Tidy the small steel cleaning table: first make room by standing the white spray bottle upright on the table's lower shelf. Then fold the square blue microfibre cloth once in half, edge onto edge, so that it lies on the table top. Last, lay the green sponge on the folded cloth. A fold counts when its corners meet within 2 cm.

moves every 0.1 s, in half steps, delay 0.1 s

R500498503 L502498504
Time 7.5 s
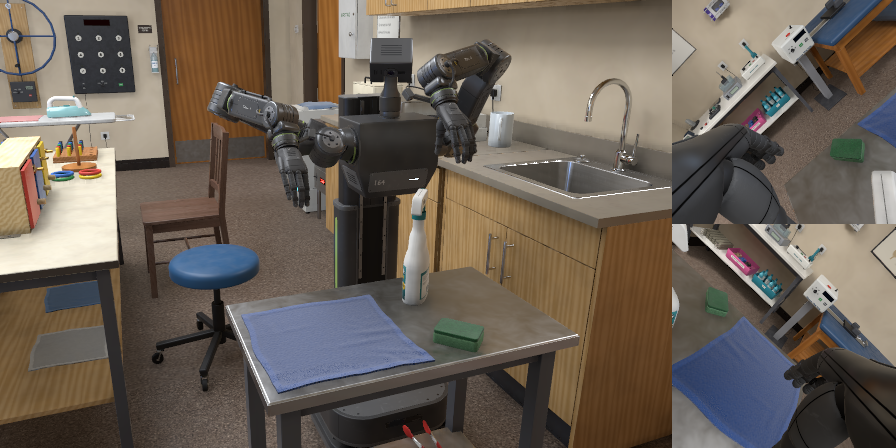C518 R477594576500600500535500406080t513490603i518589604m503590605r489590602l476588586e424547658 L564568575500600500465500594080t513510603i518411604m503410605r489410602l476412586e604520656

Rt500499500i500502500
Rt500493497i500508496m500505498r500502499
Rt499487493i500516491m500512493r500508496l500504497
Rt500483489i500517489m500514491r500512493l499510493
Rt499486489i500515488m500513490r500517488l498515486
Rm500511491l498513488
Ri500505494r500508493
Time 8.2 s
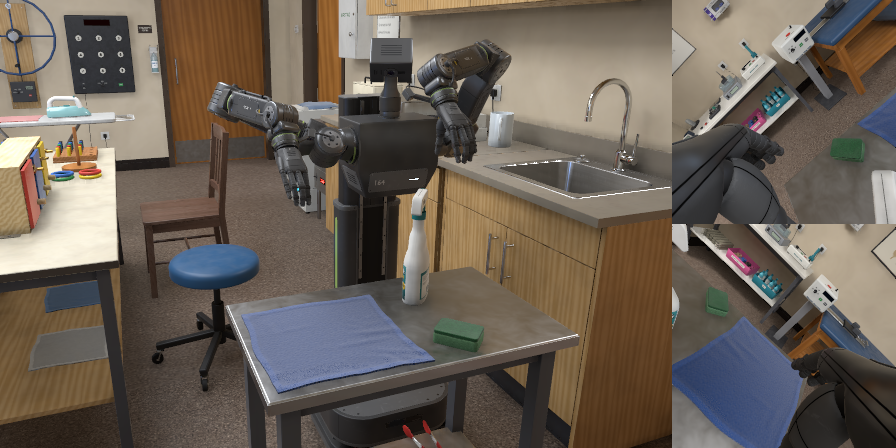C518 R477594576500600501535500406080t512472593i518606596m503604596r489603595l476596580e424547658 L564568575500600500465500594080t513510603i518411604m503410605r489410602l476412586e604520656

Rt500499498i500502497
Rt501499499l499503496
R506504502501502496500
R510512500506504487500
R515524497510506475500
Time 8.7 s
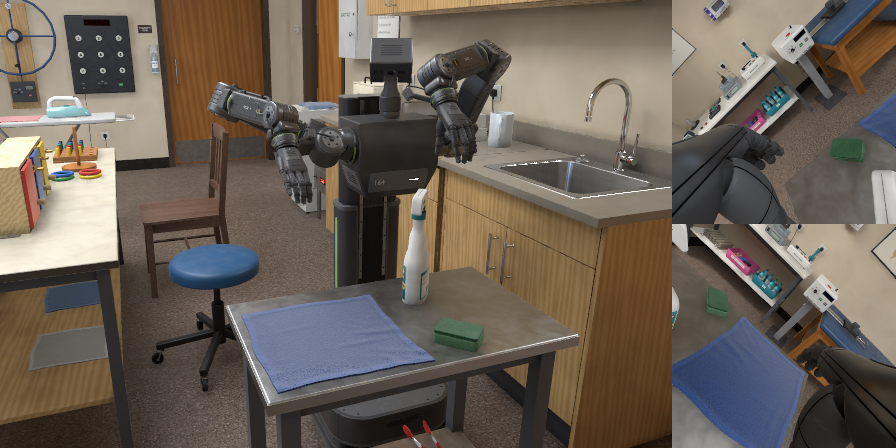C518 R477594576501600501535500406080t512469589i518610590m503611590r489611588l474604571e424547658 L564568575500600500465500594080t513510603i518411604m503410605r489410602l476412586e604520656

R518534494513506464500
R522542492516508459500
R525546492517508454500
R529548493515510453500
R535546492512512450500l500501499
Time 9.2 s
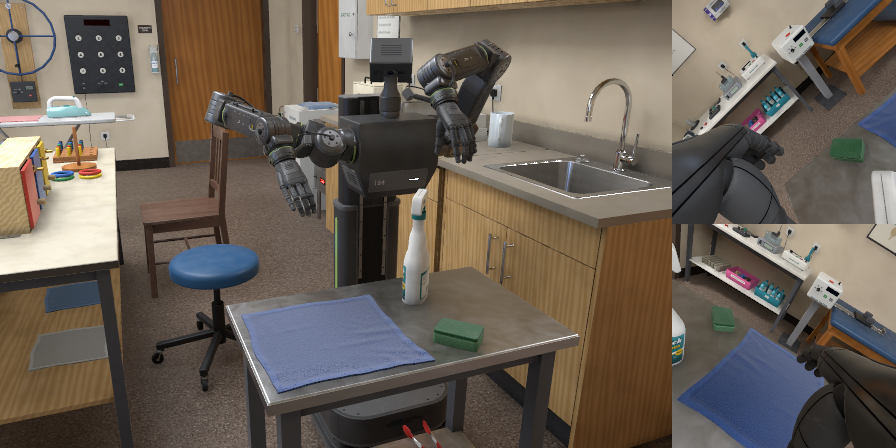C518 R481601574524597509531501405080t512469589i518610589m503611590r489611588l474605571e421554655 L564568575500600500465500594080t513510603i518411604m503410605r489410602l476412586e604520656

R539546493509514451500
R545546492506514451500
R549546493503516451500
R553544494501516452500
R556542494499518453500
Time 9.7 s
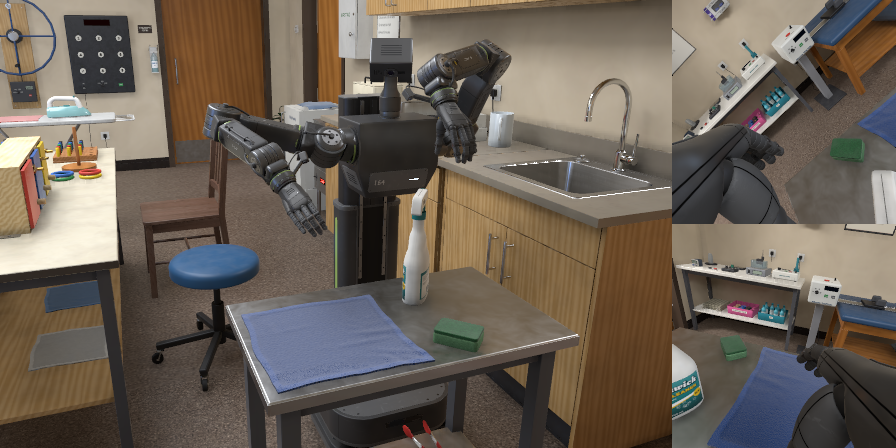C518 R490610572556582511522498403080t512469589i518610589m503611590r489611588l474605570e420561651 L564568575500600500465500594080t513510603i518411604m503410605r489410602l476412586e604520656

R558542495497518453500
R562542496497520453500
R564542498497520453500
R567542497497522453500
R568540499495522452500
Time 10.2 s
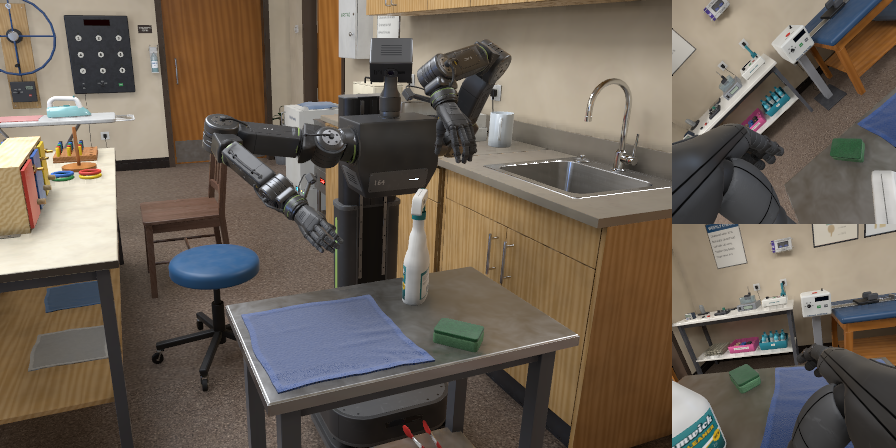C518 R503618570580559501508491401080t512469589i518610589m503611590r489611588l474605570e419569645 L564568575500600500465500594080t513510603i518411604m503410605r489410602l476412586e604520656

R570542503495524455500
R571542508495524455500
R574542516500524456500
R579544526502526456500
R578542537504526460500
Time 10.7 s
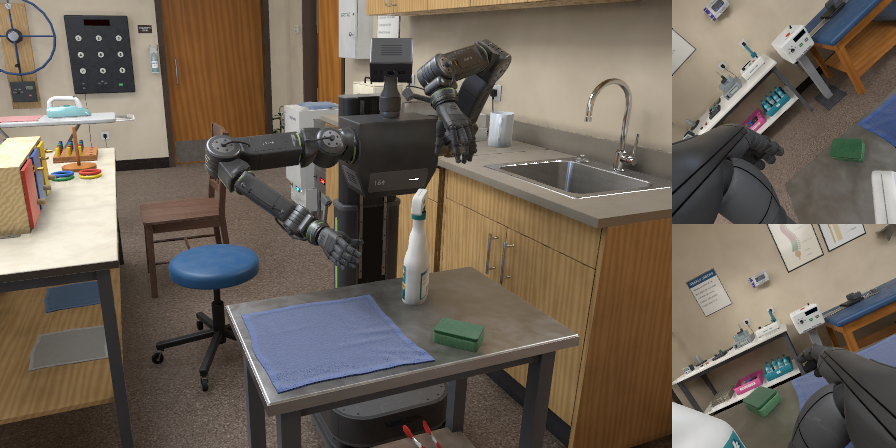C518 R517626570594531486489489401080t512469589i518610589m503611590r489611588l474605570e423583633 L564568575500600500465500594080t513510603i518411604m503410605r489410602l476412586e604520656

R575538548508526465500
R564532552509524474500
R553524548509520479500
R538516536506514487500
hold
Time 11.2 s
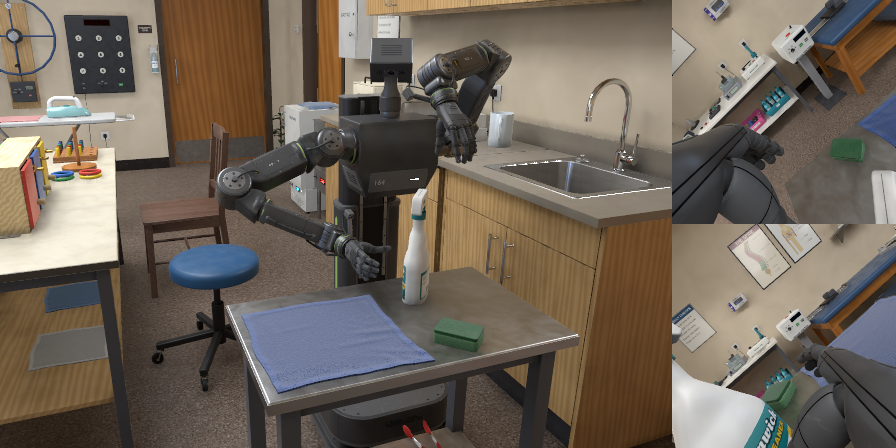C518 R532633577595509470470498405080t512469589i518610589m503611590r489611588l474605570e431603625 L564568575500600500465500594080t513510603i518411604m503410605r489410602l476412586e604520656

hold
R503500505501500498500
hold
hold
R521502496
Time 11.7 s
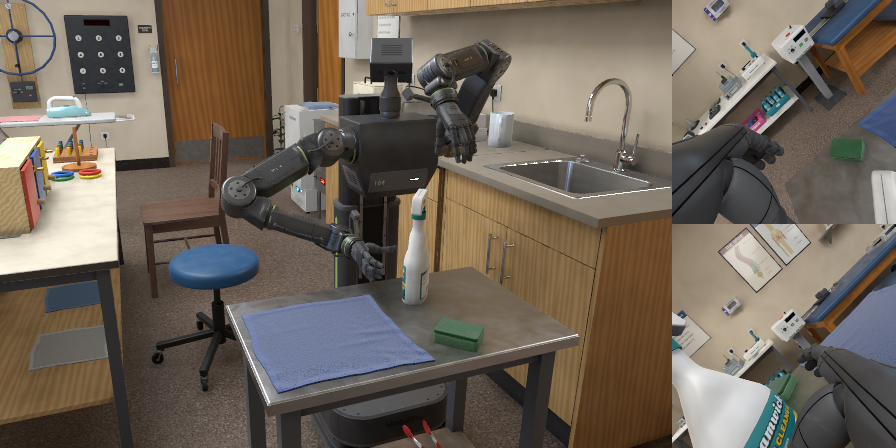C518 R534634580594507468467500405080t512469589i518610589m503611590r489611588l474605570e433607624 L564568575500600500465500594080t513510603i518411604m503410605r489410602l476412586e604520656

R542504490
R562506484e549544468
R572508481e557546464
R568508483
R557506487
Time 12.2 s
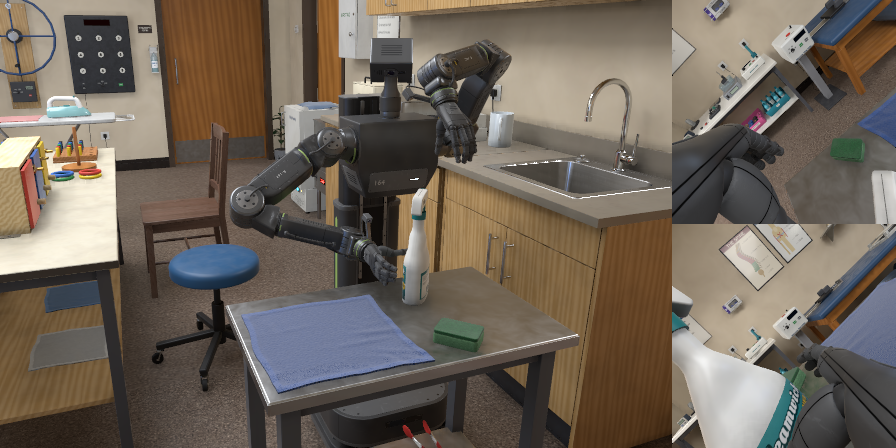C518 R544635576594506468467500405080t512469589i518610589m503611590r489611588l474605570e439613620 L564568575500600500465500594080t513510603i518411604m503410605r489410602l476412586e604520656

R536502493
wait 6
R502498504
hold
hold
R500498503
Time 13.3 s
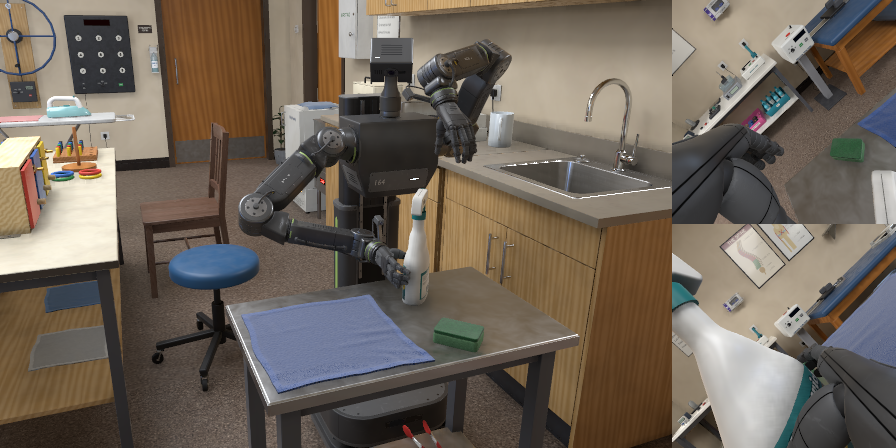C518 R550636575594507468468500405080t512469589i518610589m503611590r489611588l474605570e445617617 L564568575500600500465500594080t513510603i518411604m503410605r489410602l476412586e604520656

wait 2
Rt500505504i500495504m500495504r500495504l502496505
hold
Rm500495504r500495504l501496505
Rt500502502i500497503m500495504r500496504l501495505
Ri500497503m500496504r500496503
Rt500501501i500496503m500495503r500495504l501496504
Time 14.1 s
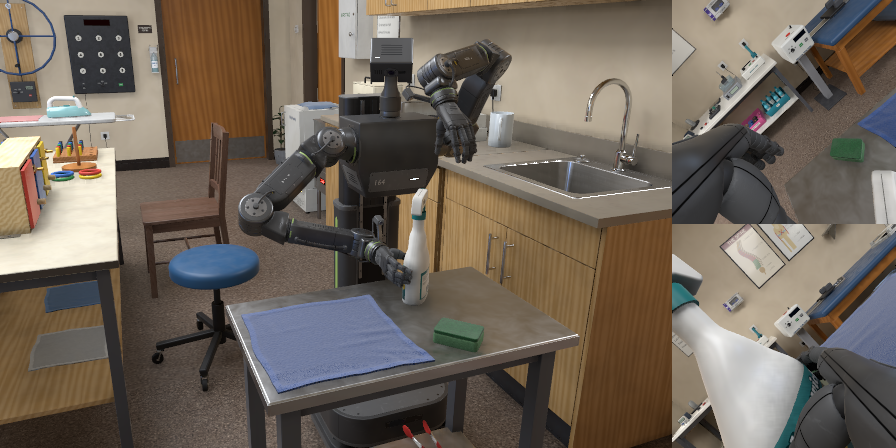C518 R549636575594507468468500405080t512474593i518605594m503605595r489605593l476600576e445617617 L564568575500600500465500594080t513510603i518411604m503410605r489410602l476412586e604520656

Rt500503502i500495504m500495504r500494504l500496504
Rt500504502i500495503m500495503r500495503l500496504
Rt500504503i500497502m500495503r500494503l500495503
Rt500504503i500501499m500494503r500499500l500496503
Rt500504503m500499500r500501499l500496503
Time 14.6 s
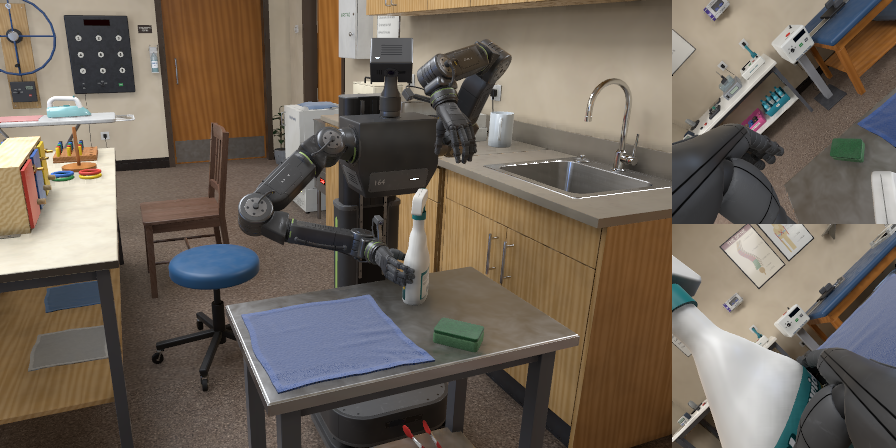C518 R549636575594506468467500405080t512478597i518599598m503598601r490598598l476593582e445617617 L564568575500600500465500594080t513510603i518411604m503410605r489410602l476412586e604520656

Rt500504502m500501499l500496503
Rt500504502l500499501
Rt500505502i500497502m500497501
Rt501519505i500490504m500493502r500498501l500500499
Rt502532506i500483506m500489503r500496502
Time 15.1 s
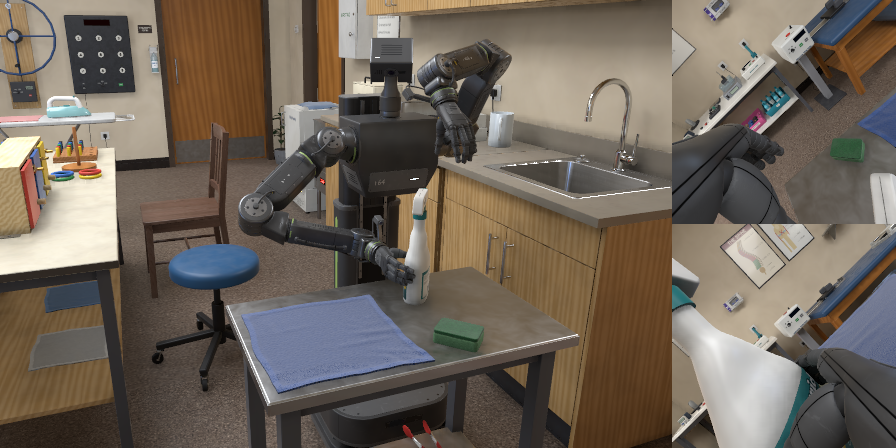C518 R549636575594507468468500405080t512482599i518600597m503597601r489599597l476591584e445617617 L564568575500600500465500594080t513510603i518411604m503410605r489410602l476412586e604520656

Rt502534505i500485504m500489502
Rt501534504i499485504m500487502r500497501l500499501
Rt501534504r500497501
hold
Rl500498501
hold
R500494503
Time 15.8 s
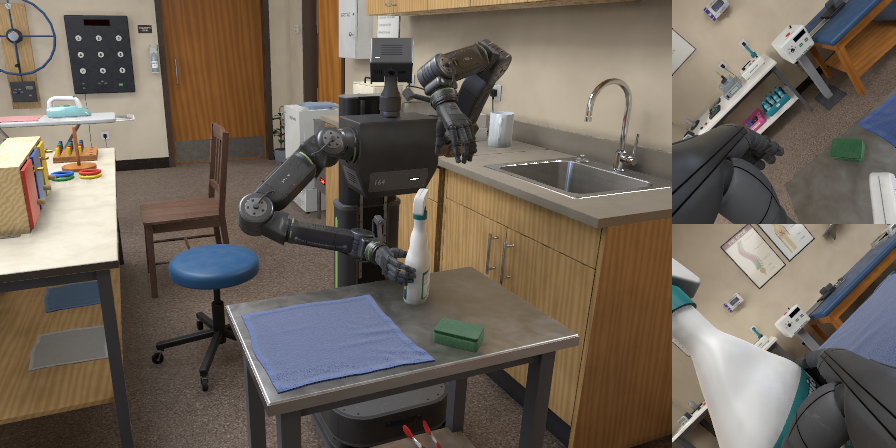C518 R549636575594507468468500405080t513486601i517595599m503595602r489596598l476590584e445617617 L564568575500600500465500594080t513510603i518411604m503410605r489410602l476412586e604520656

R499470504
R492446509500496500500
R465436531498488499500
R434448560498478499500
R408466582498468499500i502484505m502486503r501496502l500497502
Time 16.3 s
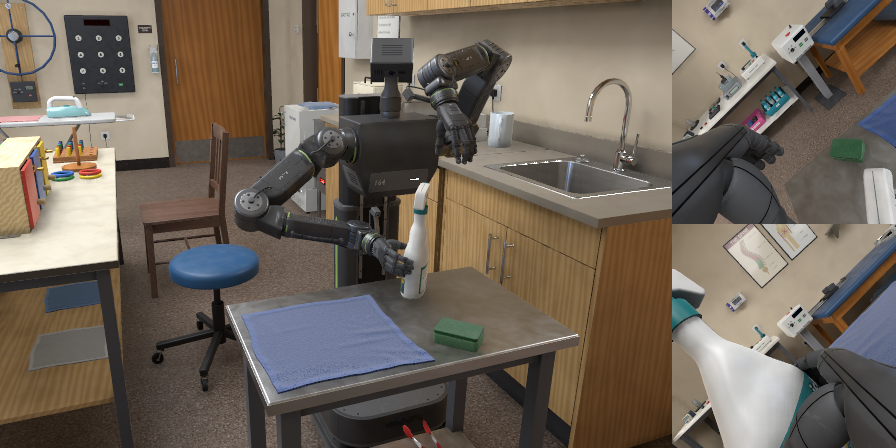C518 R547629577595507471471500404080t510488602i516596599m502596601r489597598l476590584e442614617 L564568574500600501465500594080t513510603i518411604m503410605r489410602l476412586e604520656

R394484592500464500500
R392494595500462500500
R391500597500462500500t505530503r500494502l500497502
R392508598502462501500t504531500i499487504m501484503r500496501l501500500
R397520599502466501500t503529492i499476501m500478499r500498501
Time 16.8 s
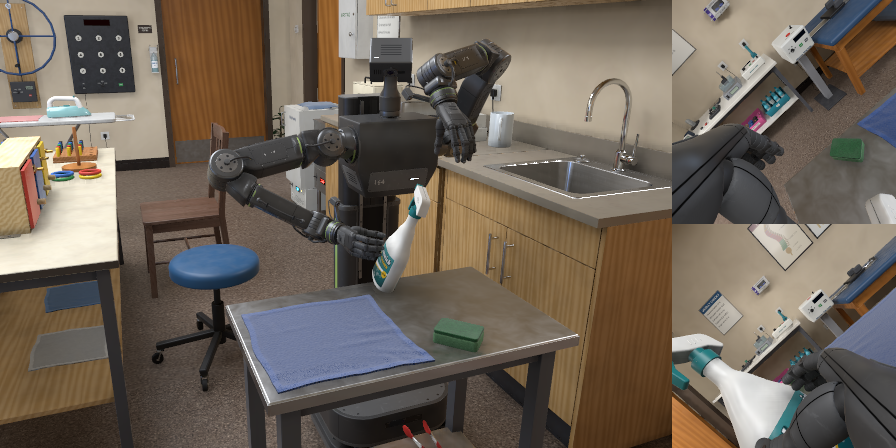C518 R526626596600506493493499400054t513515605i518581604m504583604r489592600l476588586e424590632 L564568575500600500465500594080t513510603i518411604m503410605r489410602l476412586e604520656

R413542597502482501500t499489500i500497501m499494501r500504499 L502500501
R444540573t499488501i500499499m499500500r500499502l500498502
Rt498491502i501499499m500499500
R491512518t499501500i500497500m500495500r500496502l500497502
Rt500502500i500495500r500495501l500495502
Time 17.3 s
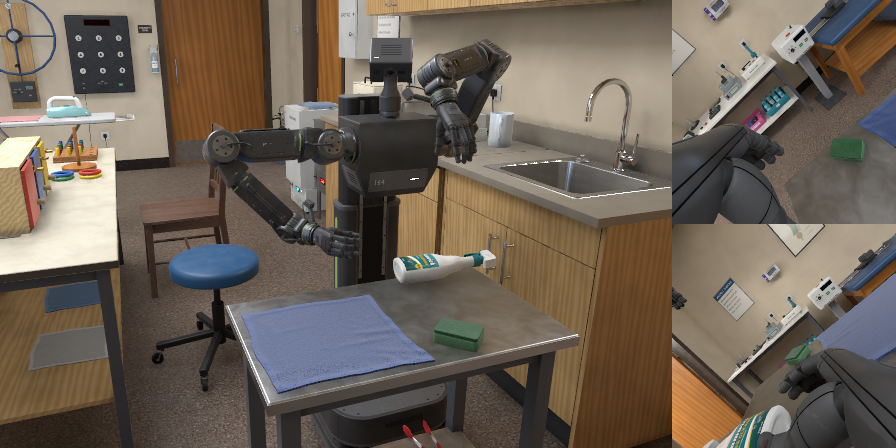C518 R512632610600506503503500400039t513518604i518568605m503571605r490591602l477585587e421577639 L564568575500600500465500594080t513510603i518411604m503410605r489410602l476412586e604520656

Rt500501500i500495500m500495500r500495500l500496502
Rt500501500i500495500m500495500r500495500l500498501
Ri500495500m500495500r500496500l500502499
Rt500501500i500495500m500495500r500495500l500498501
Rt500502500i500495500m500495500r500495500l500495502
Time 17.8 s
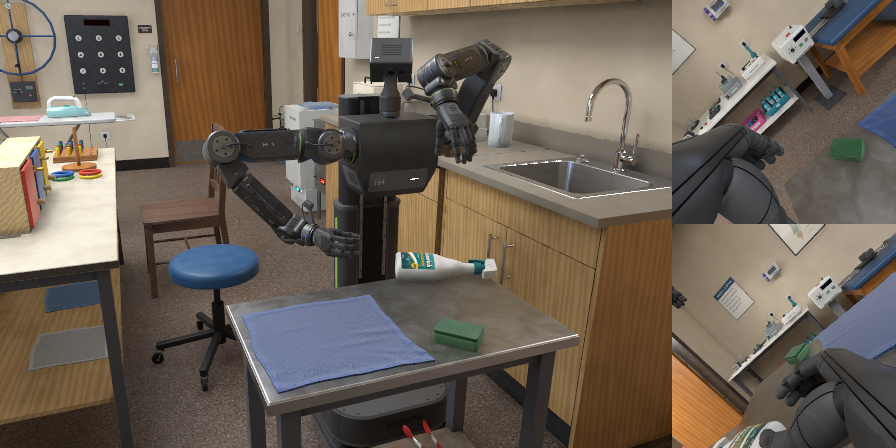C518 R512633611600506503503500400030t513519604i517561605m503563605r490583602l477582589e421577639 L564568575500600500465500594080t513510603i518411604m503410605r489410602l476412586e604520656

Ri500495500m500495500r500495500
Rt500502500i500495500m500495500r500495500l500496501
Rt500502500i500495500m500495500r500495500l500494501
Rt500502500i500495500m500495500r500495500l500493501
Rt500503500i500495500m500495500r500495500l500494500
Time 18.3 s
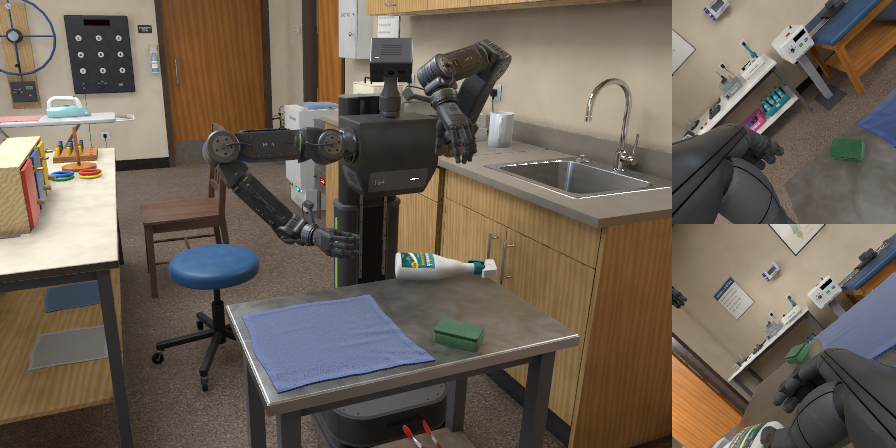C518 R512633611600506503503500400020t513522604i517553605m503555605r490575602l477573592e421577639 L564568575500600500465500594080t513510603i518411604m503410605r489410602l476412586e604520656

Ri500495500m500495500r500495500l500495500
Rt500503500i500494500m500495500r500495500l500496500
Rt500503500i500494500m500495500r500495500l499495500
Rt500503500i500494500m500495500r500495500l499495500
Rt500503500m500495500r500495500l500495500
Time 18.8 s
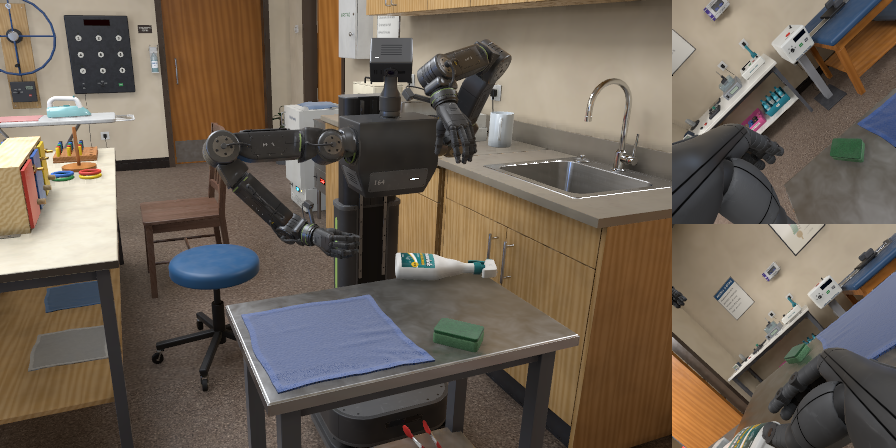C518 R512633611600506503503500400008t513526604i518545606m503548605r490567602l477564592e421577639 L564568575500600500465500594080t513510603i518411604m503410605r489410602l476412586e604520656

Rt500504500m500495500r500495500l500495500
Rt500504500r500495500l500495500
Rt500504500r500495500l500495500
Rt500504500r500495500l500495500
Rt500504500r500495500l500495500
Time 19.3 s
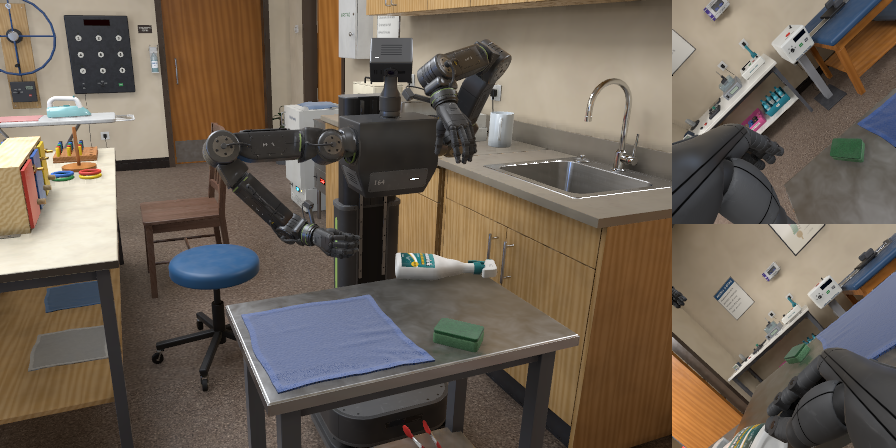C518 R512633611600506503503500400000t513531605i518542605m503542605r490559602l477557592e421577639 L564568575500600500465500594080t513510603i518411604m503410605r489410602l476412586e604520656

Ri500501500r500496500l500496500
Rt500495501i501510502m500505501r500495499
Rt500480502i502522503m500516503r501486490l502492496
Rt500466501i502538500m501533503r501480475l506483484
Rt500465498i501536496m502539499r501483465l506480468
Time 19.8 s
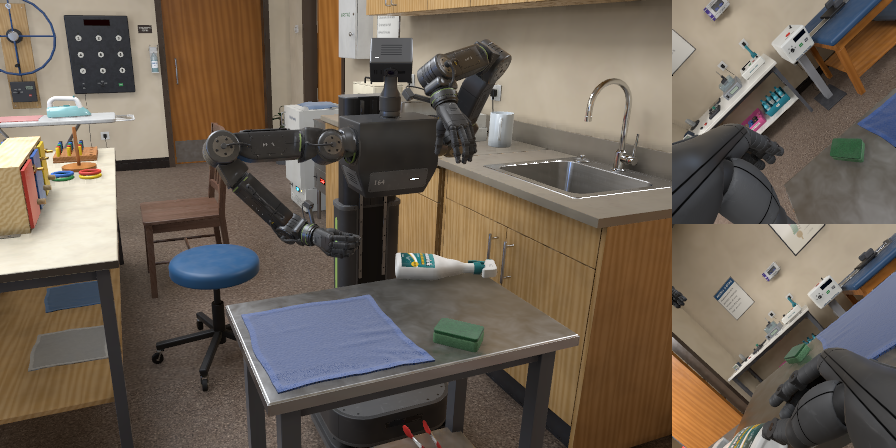C518 R512633611600506503503500400022t513521607i519559608m503553608r490545596l478547589e421577639 L564568575500600500465500594080t513510603i518411604m503410605r489410602l476412586e604520656

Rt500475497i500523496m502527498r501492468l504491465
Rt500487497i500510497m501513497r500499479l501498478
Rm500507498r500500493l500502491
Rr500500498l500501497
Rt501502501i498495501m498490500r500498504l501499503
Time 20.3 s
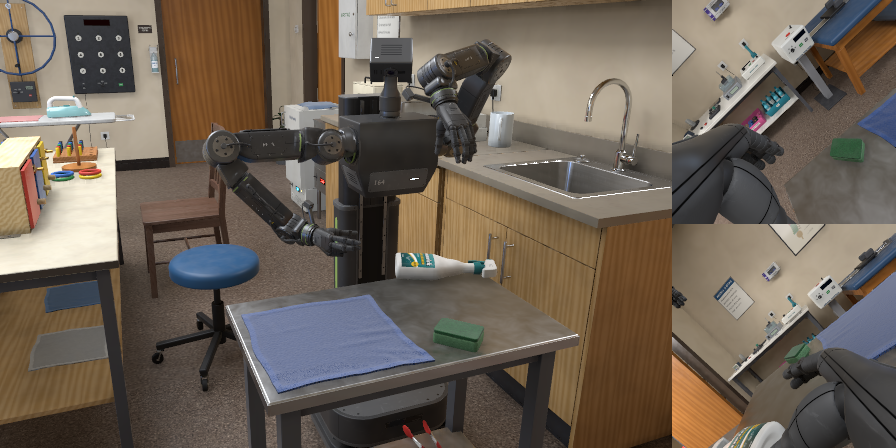C518 R512633611600506503503500400080t512490604i520589604m505588606r491533558l482533552e421577639 L564568575500600500465500594080t513510603i518411604m503410605r489410602l476412586e604520656

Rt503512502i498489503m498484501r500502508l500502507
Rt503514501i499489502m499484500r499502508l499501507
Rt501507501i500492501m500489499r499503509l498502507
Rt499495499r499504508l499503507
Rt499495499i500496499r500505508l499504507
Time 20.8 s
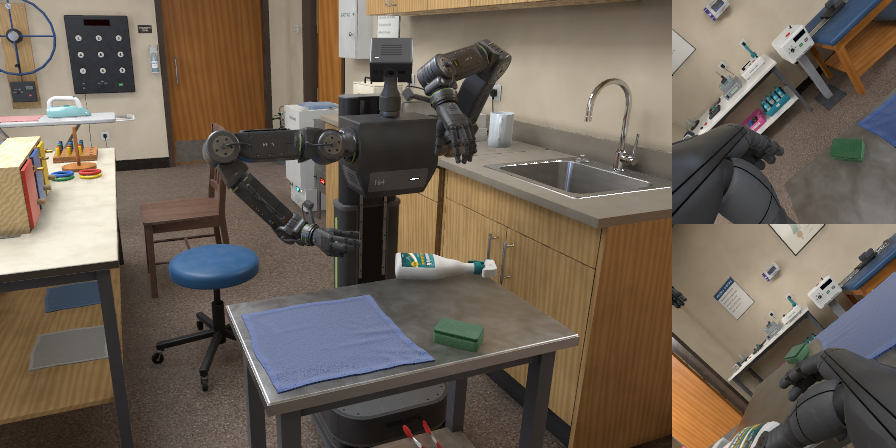C518 R512633611600506503503500400058t515502607i518576607m503569605r490535569l481534561e421577639 L564568575500600500465500594080t513510603i518411604m503410605r489410602l476412586e604520656

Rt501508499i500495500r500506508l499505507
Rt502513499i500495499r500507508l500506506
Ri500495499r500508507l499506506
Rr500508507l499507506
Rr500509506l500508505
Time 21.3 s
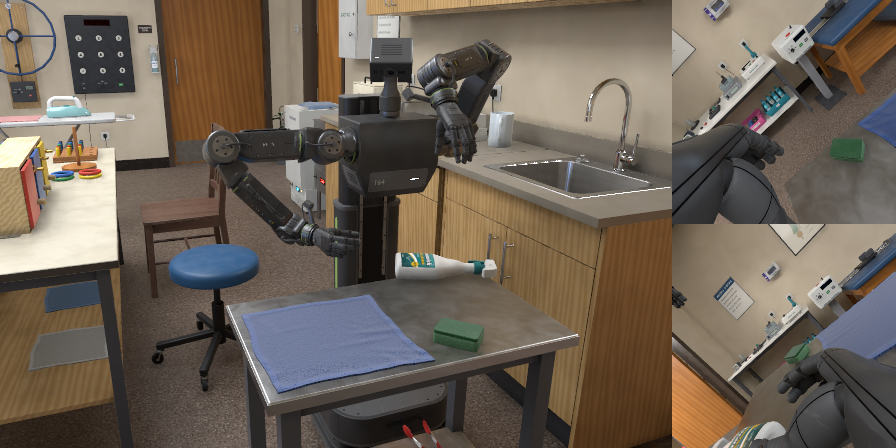C518 R512633611600506503503500400046t516510604i518568605m503568605r490545581l480542572e421577639 L564568575500600500465500594080t513510603i518411604m503410605r489410602l476412586e604520656

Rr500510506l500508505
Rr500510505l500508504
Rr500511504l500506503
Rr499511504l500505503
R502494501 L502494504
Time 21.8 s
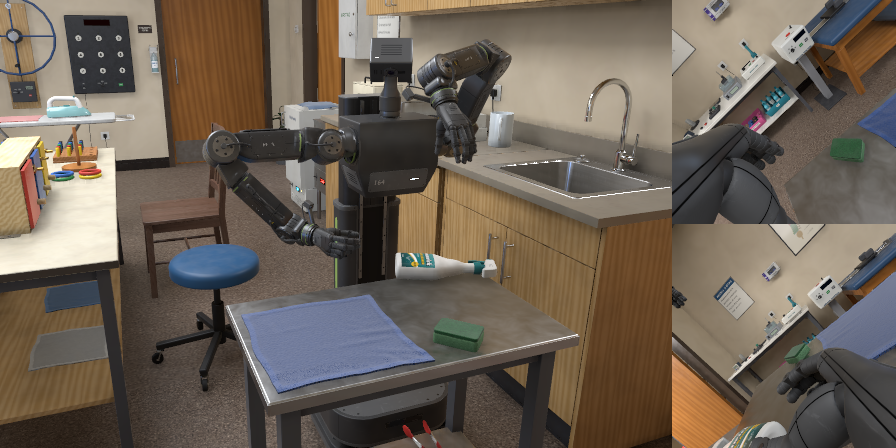C518 R512633611600506503503500400045t516510604i518568605m503568605r490561590l480554579e421577639 L564568575500600500465500594080t513510603i518411604m503410605r489410602l476412586e604520656

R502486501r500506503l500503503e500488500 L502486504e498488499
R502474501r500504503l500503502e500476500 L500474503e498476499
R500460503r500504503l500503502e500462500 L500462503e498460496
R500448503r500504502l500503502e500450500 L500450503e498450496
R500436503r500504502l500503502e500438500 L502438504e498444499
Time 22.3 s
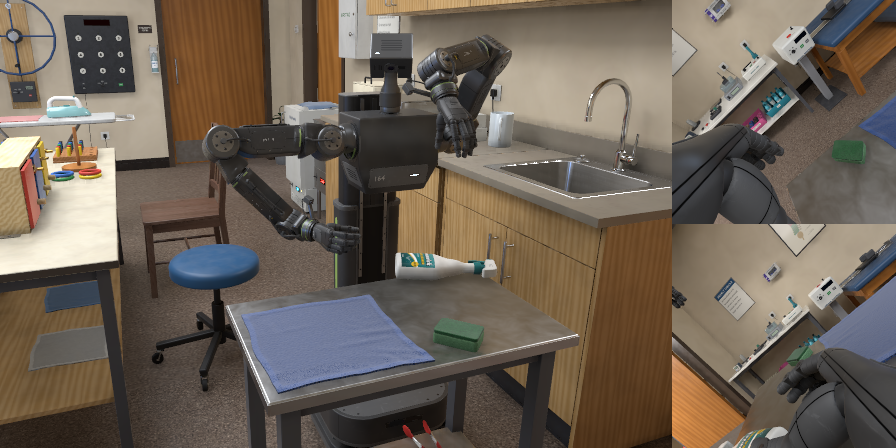C518 R512628610600506503503500400045t516510604i518568605m503568605r490571595l480559583e421574639 L564564575500600500465500594080t513510603i518411604m503410605r489410602l476412586e604517656

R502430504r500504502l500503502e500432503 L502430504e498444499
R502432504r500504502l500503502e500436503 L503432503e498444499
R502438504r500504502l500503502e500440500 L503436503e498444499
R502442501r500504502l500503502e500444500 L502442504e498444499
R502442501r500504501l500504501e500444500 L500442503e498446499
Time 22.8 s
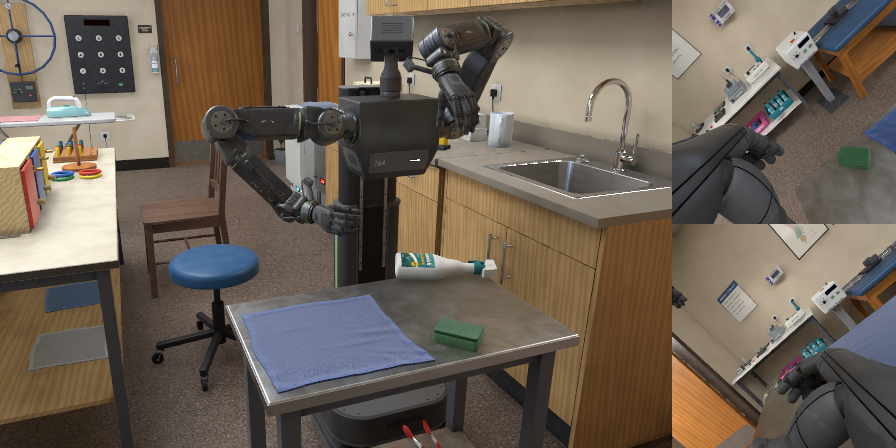C518 R512615611600506503503500400045t516510604i518568605m503568605r490577599l479565586e420561639 L564551575500600500465500594080t513510603i518411604m503410605r489410602l476412586e604505656

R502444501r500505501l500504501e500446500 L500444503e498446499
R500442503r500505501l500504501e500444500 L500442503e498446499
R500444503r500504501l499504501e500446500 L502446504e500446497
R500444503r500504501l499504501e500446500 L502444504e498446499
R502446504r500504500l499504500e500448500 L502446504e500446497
